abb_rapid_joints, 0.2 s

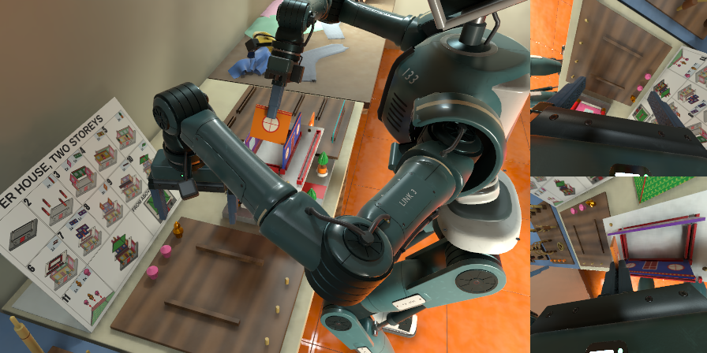R joints 97 20 -77 106 -84 76 -92, 392 69 247, 9 44 -89, 4 -90 -44, 3. L joints 102 71 -84 98 -83 107 -49, 429 394 234, 0 0 -100, 98 21 0, 110. Torso joints 301. Base. Camera 170 835 749, 23 -72 -65, -95 -30 0
T_ROB_R: MoveAbsJ [96.7,19.6,-77.5,106.3,-84.2,76.0,-92.3], vmax, fine, tool0;
T_ROB_R: g_MoveTo 2.7;
T_ROB_L: MoveAbsJ [101.7,70.5,-83.5,98.0,-83.3,106.9,-49.0], vmax, fine, tool0;
T_ROB_L: g_MoveTo 110.0;
Set_torso [301.0];
Set_base [0.0,0.0,0.0];

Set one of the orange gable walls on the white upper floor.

T_ROB_R: MoveAbsJ [94.2,18.9,-78.0,104.1,-83.2,75.1,-93.7], vmax, fine, tool0;
T_ROB_R: g_MoveTo 0.4;
